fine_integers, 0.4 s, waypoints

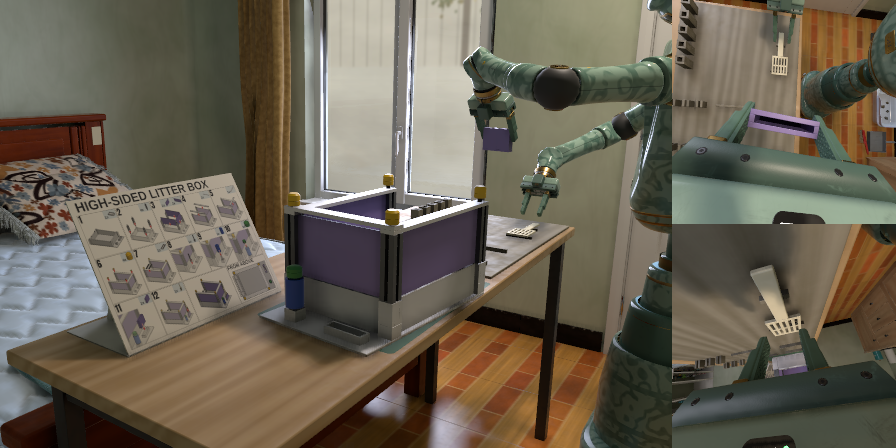R 443 -73 855, 2 71 -71, -100 3 0, 42. L 460 219 1113, -9 -50 -86, -98 17 0, 78. Base. Camera -122 1835 1265, 55 -80 -23, -82 -57 0
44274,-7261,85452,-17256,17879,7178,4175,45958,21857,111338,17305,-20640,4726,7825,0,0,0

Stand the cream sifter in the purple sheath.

44417,-6279,82272,-17308,17750,7192,4475,45949,21844,111359,17301,-20638,4730,6793,0,2,0
